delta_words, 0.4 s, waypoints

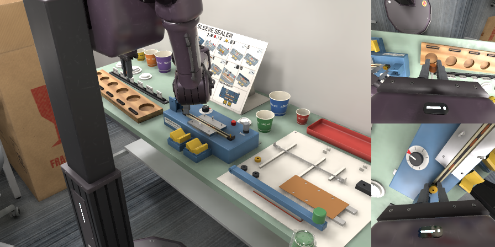R -35 699 1248, 0 100 0, -13 0 -99, 21. L -257 589 1349, 0 100 -1, -64 0 77, 17. Base. Camera 779, -3 52 85, 100 6 0

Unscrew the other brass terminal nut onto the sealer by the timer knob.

R right 1 tipaway 0 open 15 L right 0 close 17
